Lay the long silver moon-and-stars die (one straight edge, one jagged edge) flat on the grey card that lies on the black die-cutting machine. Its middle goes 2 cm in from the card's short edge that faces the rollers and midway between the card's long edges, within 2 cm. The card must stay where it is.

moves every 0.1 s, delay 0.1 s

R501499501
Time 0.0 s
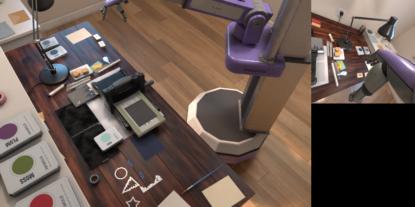C552 R447699543500600500401500516093t515490622i521603619m504605623r487605619l472601598e500656542

Rt500498500i500502499
Rt500491498i500510495m500506497r500503499
Rt500482493i500522487m500515491r500511494l499506496
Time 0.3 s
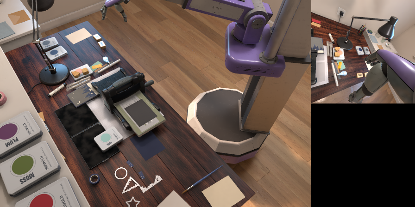C552 R447699543500600500401500516093t515487622i521606618m504606622r487606619l472601598e500656542

Rt500477486i500523482m500522484r500519488l498513490
Rt499482486m500521483r500523482l497519482
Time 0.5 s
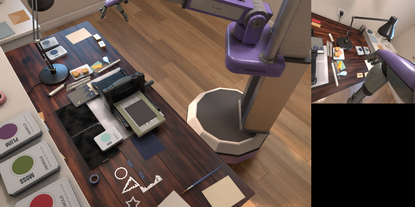C552 R447699543500600500401500516093t515474616i521623609m504619615r487615614l471607595e500656542

Rt499490489i500509490r500514488l497517482
Rt500496494i500503496r500505494
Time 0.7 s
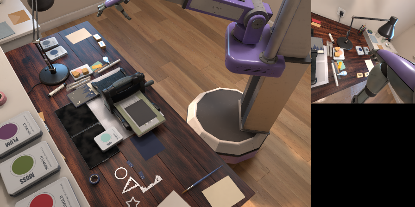C552 R447699543500600500401500516093t514465607i521629601m504630605r487629603l469620583e500656542

Rr500504496
Ri500500499
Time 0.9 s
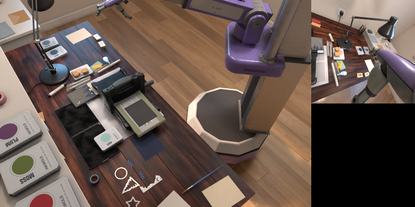C552 R447699543500600500401500516093t514463605i521631599m504632603r487629602l468624577e500656542

R504501494r500503497
R508504484
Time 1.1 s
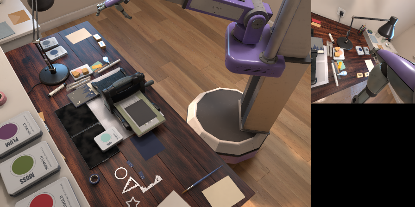C552 R448699543500600500401500516093t514463605i521630599m504632603r487632600l468624577e500656542

R514507470
R519510458
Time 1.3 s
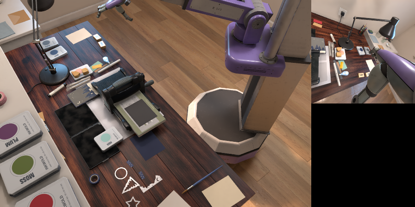C552 R450701537500600500401500516093t514463605i521631599m504632603r487632599l468624577e502657538

R523512450500499500500
R523512447500497500500
